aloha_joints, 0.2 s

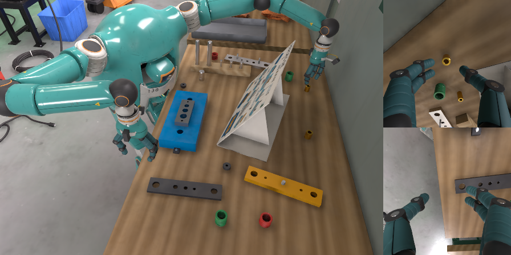R joints 92 91 -59 119 103 -93 16, 419 -308 133, 0 0 -100, 82 58 0, 69, tips 0 -44 146, 12 43 146, -12 42 146. L joints 106 82 -98 61 -70 79 -91, 555 527 72, 0 1 -100, 0 -100 -1, 46, tips 0 32 145, 12 -31 147, -12 -31 147. Torso joints 431. Base. Camera 929 -547 784, -52 48 -71, 69 73 -1
[1.852, 1.427, -1.718, 1.057, -1.216, 1.387, -1.594, 0.37, 0.000, 0.032, 0.145, 0.012, -0.031, 0.147, -0.012, -0.031, 0.147, 1.602, 1.593, -1.025, 2.071, 1.801, -1.616, 0.277, 0.55, 0.000, -0.044, 0.146, 0.012, 0.043, 0.146, -0.012, 0.042, 0.146, 0.431, 0.000, 0.000, 0.000]

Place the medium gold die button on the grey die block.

[1.823, 1.420, -1.717, 1.059, -1.214, 1.358, -1.593, 0.29, 0.000, 0.027, 0.145, 0.012, -0.026, 0.147, -0.012, -0.026, 0.147, 1.602, 1.593, -1.024, 2.071, 1.802, -1.616, 0.277, 0.55, 0.000, -0.044, 0.146, 0.012, 0.043, 0.146, -0.012, 0.042, 0.146, 0.431, 0.000, 0.000, 0.000]
